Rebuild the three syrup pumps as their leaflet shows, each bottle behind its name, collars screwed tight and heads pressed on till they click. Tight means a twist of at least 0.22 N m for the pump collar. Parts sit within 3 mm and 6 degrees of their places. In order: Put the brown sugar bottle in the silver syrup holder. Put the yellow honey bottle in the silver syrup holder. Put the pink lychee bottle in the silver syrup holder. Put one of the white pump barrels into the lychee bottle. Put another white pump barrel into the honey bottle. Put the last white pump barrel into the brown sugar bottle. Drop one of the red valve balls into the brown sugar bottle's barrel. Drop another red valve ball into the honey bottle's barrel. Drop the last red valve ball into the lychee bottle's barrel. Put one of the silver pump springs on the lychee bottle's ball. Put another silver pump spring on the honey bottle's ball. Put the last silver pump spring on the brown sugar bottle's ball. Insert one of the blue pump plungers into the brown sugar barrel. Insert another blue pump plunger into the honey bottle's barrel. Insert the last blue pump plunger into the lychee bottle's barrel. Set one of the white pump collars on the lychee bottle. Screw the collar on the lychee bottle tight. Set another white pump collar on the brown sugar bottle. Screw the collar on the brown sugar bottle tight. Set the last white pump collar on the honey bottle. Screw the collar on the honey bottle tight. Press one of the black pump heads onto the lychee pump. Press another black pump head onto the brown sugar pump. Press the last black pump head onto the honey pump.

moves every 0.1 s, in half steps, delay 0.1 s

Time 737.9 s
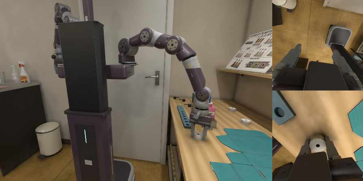C514 R579602394500600500588500452043e549486416 L338531523500600500598500481094e369417498

R501476506500492500500
R504452511500484500500
R512430528500466500500
R521414545500450500500
R527412552502440502500
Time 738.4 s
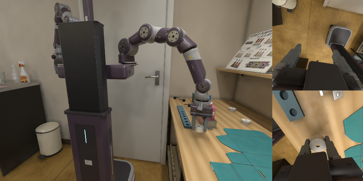C514 R582588399501600499597499475043e550471420 L338531523500600500598500481094e369417498

R529418551502436502500
R531424551500434502500
R531426551500434502500
R529430551502436500500
R527430552502436500500
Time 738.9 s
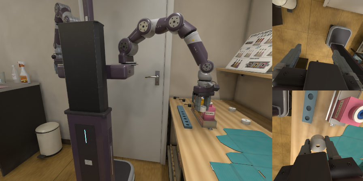C514 R590567413500600499593500536043e551455431 L338531523500600500598500481094e369417498

R529430555500434502500
R534432558500434502500
R547438562502438500500
R555452562502446500500
R549474549502462500500
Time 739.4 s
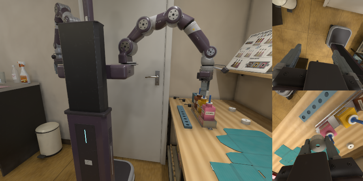C514 R601550429500600500557500582043e552446443 L338531523500600500598500481094e369417498

R533492532502478500500
R517498515500488500500
hold
hold
R498498500
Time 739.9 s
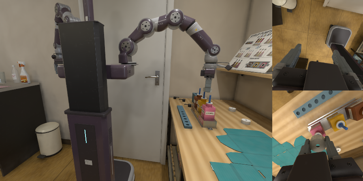C514 R606550433500600500548500588043e554448445 L338531523500600500598500481094e369417498

R500500500
R509508496
R519516492
R518520490
R513522491
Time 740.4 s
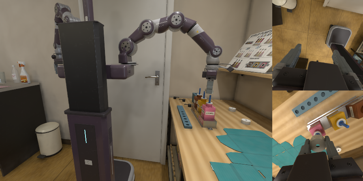C514 R609553432499600500548500588043e556453444 L338531523500600500598500481094e369417498

R507524495
R500524498
R498522500
R498520500
R498518500
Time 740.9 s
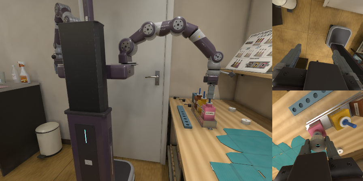C514 R610560431500600500548500588043e558458443 L338531523500600500598500481094e369417498

R498514500
R498506502
hold
hold
hold
hold
